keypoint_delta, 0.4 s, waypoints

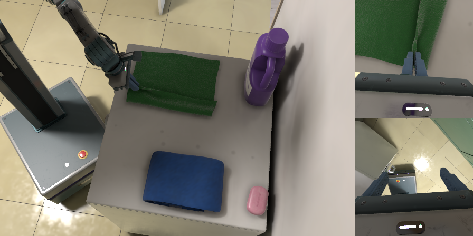R -388 838 -61, 0 100 0, -81 0 -59, 110. L -141 1019 574, 38 93 -1, -3 0 -100, 4. Camera 1922, 0 91 41, 100 0 0

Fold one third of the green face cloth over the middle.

R500500500500500500500500500 L495498549499500506499500497
